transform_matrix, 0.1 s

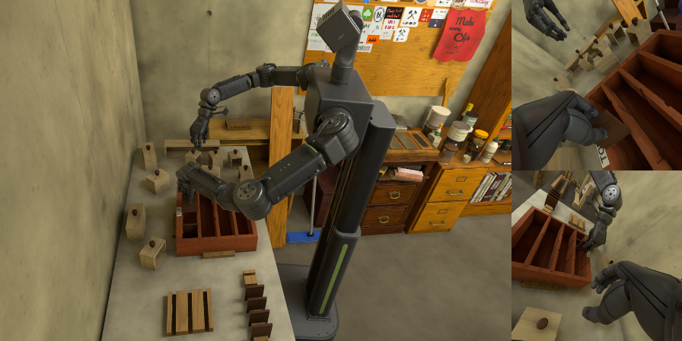R 526 -164 230, 0 0 -100, 36 93 1, 30, tips 13 18 105, 20 61 105, 5 61 105, -8 34 55, -18 33 50. L 535 83 136, 1 12 -99, -26 96 11, 4, tips 12 -30 105, 21 -45 106, 5 -47 106, -9 -36 47, -18 -35 43. Base. Camera 338 1079 1068, -3 -79 -61, -100 -2 9
right matrix: -0.934 0.358 0.004 0.526 0.358 0.934 0.005 -0.164 -0.002 0.006 -1.000 0.230; gripper: 0.030; thumb: 0.013 0.018 0.105; index: 0.020 0.061 0.105; middle: 0.005 0.061 0.105; ring: -0.008 0.034 0.055; little: -0.018 0.033 0.050
left matrix: -0.966 -0.257 0.014 0.535 -0.254 0.960 0.115 0.083 -0.043 0.108 -0.993 0.136; gripper: 0.004; thumb: 0.012 -0.030 0.105; index: 0.021 -0.045 0.106; middle: 0.005 -0.047 0.106; ring: -0.009 -0.036 0.047; little: -0.018 -0.035 0.043
base: 0.000 0.000 0.000

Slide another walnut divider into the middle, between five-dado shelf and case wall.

right matrix: -0.934 0.358 0.004 0.526 0.358 0.934 0.004 -0.164 -0.003 0.005 -1.000 0.230; thumb: 0.013 0.017 0.104; middle: 0.006 0.061 0.105
left matrix: -0.965 -0.259 0.043 0.534 -0.261 0.965 -0.037 0.094 -0.032 -0.047 -0.998 0.132; gripper: 0.000; thumb: 0.014 -0.042 0.101; index: 0.019 -0.038 0.104; middle: 0.005 -0.041 0.103
